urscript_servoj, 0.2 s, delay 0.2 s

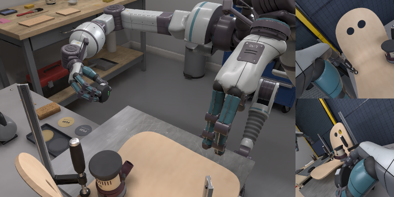R joints 79 87 -48 109 -14 40 161, 647 -326 277, -13 91 -38, 95 22 22, 54, tips 22 19 153, 29 93 154, 5 94 154. L joints 119 32 -38 99 55 -115 41, 790 178 461, 0 0 -100, -100 0 0, 119, tips 21 14 152, 30 -130 154, 6 -130 154. Torso joints 286. Camera 1217 296 794, -67 -49 -55, -58 81 -1
servoj([1.3773, 1.5268, -0.8411, 1.9111, -0.2507, 0.7004, 2.8176]) # right
rq_move(139) # right
set_thumb([0.022, 0.019, 0.153]) # right
set_index([0.029, 0.093, 0.154]) # right
set_middle([0.005, 0.094, 0.154]) # right
servoj([2.0808, 0.5629, -0.6683, 1.7231, 0.9518, -2.0090, 0.7228]) # left
rq_move(0) # left
set_thumb([0.021, 0.014, 0.152]) # left
set_index([0.030, -0.130, 0.154]) # left
set_middle([0.006, -0.130, 0.154]) # left
set_torso([0.286])

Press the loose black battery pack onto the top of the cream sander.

servoj([1.4575, 1.5187, -1.0222, 2.0397, 0.0193, 0.4884, 2.7518]) # right
rq_move(170) # right
set_thumb([0.023, 0.033, 0.151]) # right
set_index([0.029, 0.083, 0.153]) # right
set_middle([0.006, 0.089, 0.153]) # right
servoj([2.0789, 0.5638, -0.6680, 1.7245, 0.9518, -2.0081, 0.7232]) # left
